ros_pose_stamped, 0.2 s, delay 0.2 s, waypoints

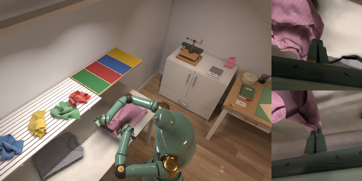R 654 -219 913, 45 -44 -77, 62 78 -8, 4. L 450 -73 913, 30 -27 -92, 54 84 -7, 2. Base. Camera 420 772 2302, -5 -71 -70, -100 -1 8
right_pose: {position: {x: 0.6540, y: -0.2188, z: 0.9132}, orientation: {x: 0.298, y: 0.894, z: -0.146, w: 0.303}}
right_gripper: {position: 0.0037}
left_pose: {position: {x: 0.4503, y: -0.0733, z: 0.9134}, orientation: {x: 0.268, y: 0.942, z: -0.091, w: 0.183}}
left_gripper: {position: 0.0023}
base: {forward: 0.0000, left: 0.0000, turn_left: 0.000}

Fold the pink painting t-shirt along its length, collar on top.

right_pose: {position: {x: 0.6836, y: -0.1816, z: 0.8751}, orientation: {x: 0.309, y: 0.895, z: -0.163, w: 0.277}}
right_gripper: {position: 0.0010}
left_pose: {position: {x: 0.4797, y: -0.0359, z: 0.8764}, orientation: {x: 0.245, y: 0.950, z: -0.107, w: 0.161}}
left_gripper: {position: 0.0002}
base: {forward: 0.0001, left: 0.0001, turn_left: 0.000}
